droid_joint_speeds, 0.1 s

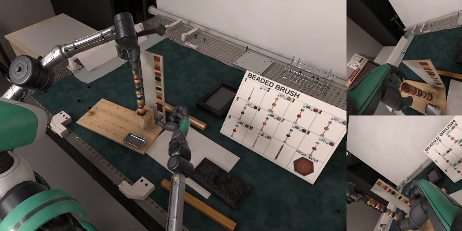R joints 59 76 -41 117 -47 13 -139, 568 -154 1075, 13 99 0, 99 -13 0, 28, tips 16 17 107, 16 77 108, 6 44 74, -10 40 66, -22 39 60. L joints 142 -9 -99 36 85 -115 87, 593 10 1176, 0 0 -100, -59 -81 0, 45, tips 15 -17 125, 23 -77 126, 6 -77 125, -10 -40 66, -22 -39 60. Torso joints 155. Base. Camera 116 -598 1706, 52 47 -72, 66 -75 -1

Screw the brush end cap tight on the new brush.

[0.01, 0.00, -0.01, 0.00, -0.01, 0.00, 0.01, 0.71, 0.000, 0.000, 0.000, 0.000, 0.000, 0.000, 0.000, 0.000, 0.000, 0.000, 0.000, 0.000, 0.000, 0.000, 0.000, 0.00, 0.01, 0.00, 0.01, 0.00, 0.00, 0.00, 0.55, 0.000, -0.019, 0.000, 0.005, 0.020, 0.000, 0.003, 0.010, 0.000, 0.000, 0.000, 0.000, 0.000, 0.000, 0.000, 0.000, 0.000, 0.000, 0.00]
